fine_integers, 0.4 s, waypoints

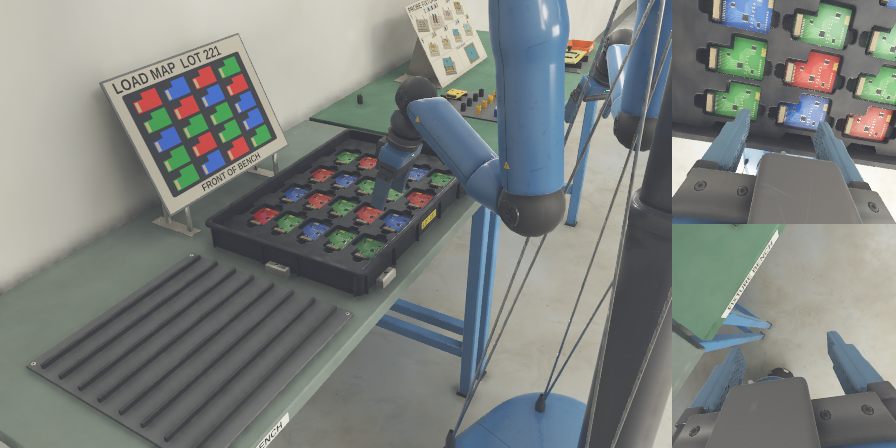R 341 -474 114, 39 -20 -90, -45 -89 0, 94. L 359 197 118, 25 9 -97, 33 -95 0, 74. Base. Camera -486 962 729, 69 -51 -51, -62 -79 -4
34092,-47365,11426,28828,-6877,6624,9400,35928,19664,11755,-30272,-5069,-4022,7384,0,0,0

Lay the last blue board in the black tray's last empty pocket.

34118,-47360,11419,28829,-6877,6619,9400,35923,19667,14921,-30264,-5075,-4004,9364,-8,-6,-1
